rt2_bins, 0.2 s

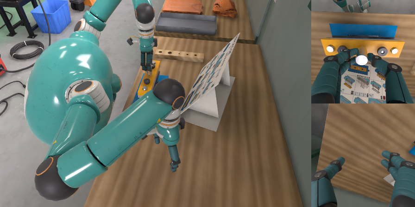R 285 -464 213, 0 -1 -100, -11 99 -1, 86, tips 0 -52 145, 12 51 147, -12 51 147. L 325 -9 205, 3 -2 -100, 43 90 -1, 17, tips 0 17 145, 12 -18 146, -12 -18 147. Base. Camera 178 -807 784, 15 69 -71, 97 -23 -1

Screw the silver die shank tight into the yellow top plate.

0 128 128 128 128 128 128 80 128 128 128 128 128 128 128 128 128 128 128 123 128 128 128 249 128 128 128 128 128 128 128 128 128 128 128 128
